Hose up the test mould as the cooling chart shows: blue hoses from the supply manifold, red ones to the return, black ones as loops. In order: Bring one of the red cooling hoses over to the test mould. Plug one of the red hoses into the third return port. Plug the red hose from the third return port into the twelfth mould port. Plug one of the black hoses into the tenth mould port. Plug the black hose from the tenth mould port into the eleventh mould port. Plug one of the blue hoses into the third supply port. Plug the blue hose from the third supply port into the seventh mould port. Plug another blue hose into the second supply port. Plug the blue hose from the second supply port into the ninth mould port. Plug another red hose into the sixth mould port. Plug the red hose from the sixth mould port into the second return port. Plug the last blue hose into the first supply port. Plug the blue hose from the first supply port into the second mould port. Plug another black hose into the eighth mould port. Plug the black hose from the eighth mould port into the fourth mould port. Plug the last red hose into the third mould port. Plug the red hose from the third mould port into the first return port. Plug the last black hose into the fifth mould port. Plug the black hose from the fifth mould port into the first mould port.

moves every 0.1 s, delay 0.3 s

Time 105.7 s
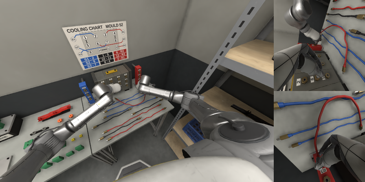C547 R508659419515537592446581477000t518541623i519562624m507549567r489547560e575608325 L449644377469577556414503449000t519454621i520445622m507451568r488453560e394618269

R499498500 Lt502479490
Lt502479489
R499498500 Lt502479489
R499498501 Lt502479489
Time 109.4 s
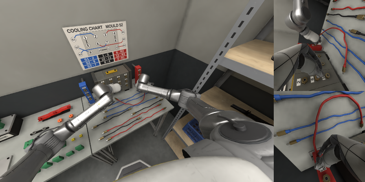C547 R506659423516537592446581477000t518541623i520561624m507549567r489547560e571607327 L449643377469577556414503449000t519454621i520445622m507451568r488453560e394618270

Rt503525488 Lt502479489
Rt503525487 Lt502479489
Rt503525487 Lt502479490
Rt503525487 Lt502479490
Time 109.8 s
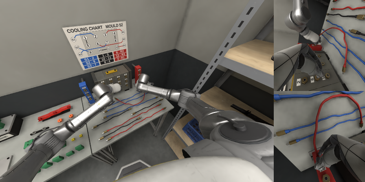C547 R506659422516537592446581477000t518541623i520561624m507549567r489547560e571607327 L449644377469577556414503449000t519454621i520445622m507451568r488453560e394618270

Rt503525487 Lt502479489
Rt503525487 Lt502479489
R499499500t503525487 Lt502479489
R499499501t503525487 Lt502479490
R498499501t503525487 Lt502479490
R498499502t503525487 Lt502479489
Rt503525487 Lt502479489
R498499503t503525488 Lt502479489
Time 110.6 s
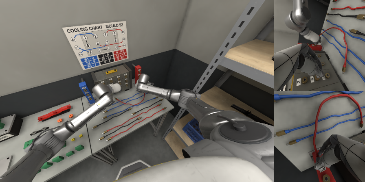C547 R506659422516537592446581477000t518541623i520561624m507549567r489547560e571607327 L449644377469577556414503449000t519454621i520445622m507451568r488453560e394618269

R497499503t503525488 Lt502479490
R497499504t503525488 Lt502479490
Rt503525488 Lt502479489
R496498505t503525488 Lt502479489
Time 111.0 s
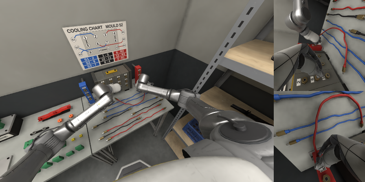C547 R505659423516537591446581477000t518541623i520561624m507549567r489547560e571607328 L449643377469577556414503449000t519454621i520445622m507451568r488453560e394618270

Rt503525488 Lt502479489
R496498506t503525488 Lt502479490
R496499505t503525488 Lt502479490
R496499505t503525488 Lt502479489
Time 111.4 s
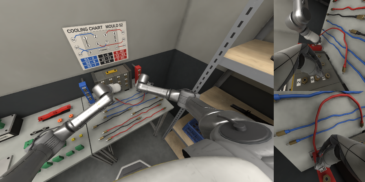C547 R505660423516537591446581477000t518540623i520561624m507549567r489547560e570607328 L449643378469577556414503449000t519454621i520445622m507451568r488453560e394618270

Rt503525488 Lt502479489
R496498505t503526488 Lt502479489
Rt503526488 Lt502479490
Rt503525488 Lt502479490
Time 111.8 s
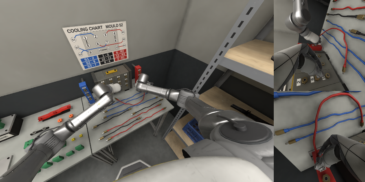C547 R505660424516537591446581477000t518540623i520561624m507549567r489547560e569607328 L449643378469577556414503449000t519454621i520445622m507451568r488453560e394618270

Rt503525488 Lt502479489
Rt503526488 Lt502479489
Rt503526488 Lt502479489
Rt503526488 Lt502479490
Rt503526488 Lt502479490
Rt503526488 Lt502479489
Rt503526488 Lt502479489
R497499505t503526488 Lt502479489
R498499504t503526488 Lt502479490
R498498503t503526488 Lt502479490
R499498502t503526488 Lt502479489
R499499501t503526488 Lt502479489
R500499500t503525488 Lt502479489
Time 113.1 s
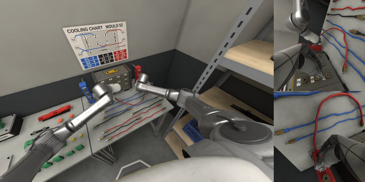C547 R505659424516537591446581477000t518540623i520561624m507549567r489547560e569607329 L449643378469577556414503449000t519454621i520445622m507451568r488453560e394618270

R500499499t503526488 Lt502479490
R501498498t503526487 Lt502479490
Rt503526487 Lt502479489
R501499498t503525488i504477485 Lt502479489
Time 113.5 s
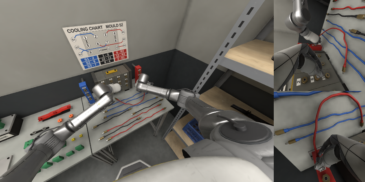C547 R505659423516537592446581477000t518540623i520561624m507549567r489547560e570607328 L449644377469577556414503449000t519454621i520445622m507451568r488453560e394618270

Rt502519491i503482489 Lt502479489
Rt502514494i502487493r500501500 Lt502479490
Rt502517493i503484491 Lt502479490
Rt502519491i503482489 Lt502479489
Rt502522490i504480488 Lt502479489
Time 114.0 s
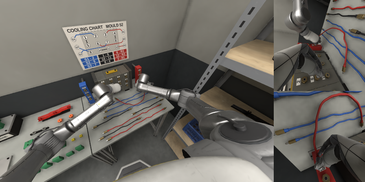C547 R505659423516537592446581477000t518541623i520561624m507549567r489547560e571607327 L450644377469577556414503449000t519454621i520445622m507451568r488453560e395618269

R501499498t503524488i505478486r500499500 Lt502479489
Rt503526486i505476484 Lt502479490
Rt503526487 Lt502479490
R501499497t503526486 Lt502479489
R502499496t503526486 Lt502479489
Rt503526486 Lt502479489
Rt503526486 Lt502479490
Rt503526486 Lt502479490
Rt503526486 Lt502479489
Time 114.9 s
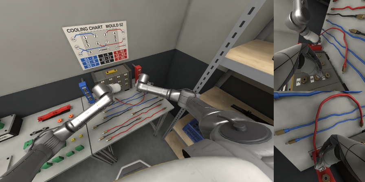C547 R505659423515537592446581477000t518541623i519561624m507549567r489546560e571607327 L450644377469577556414503449000t519454621i520445622m507451568r488453560e395618269

Rt503526487 Lt502479489
Rt503526487 Lt502479489
Rt503526487 Lt502479490
Rt503526486i505475484 Lt502479490
Rt503526486 Lt502479489
Rt503526486 Lt502479489
R501499498t502520489i504480487m500499502r500499502 Lt502479489
R501499499t500506495i501494494m500498507r500498506 Lt502479490
Rt499493498i499507498m499499507r500497508 Lt502479490
Rt499490499i499510499m499499507r500497508 Lt502479489
Rt498488500i498511501m500500503r500499506 Lt502479489
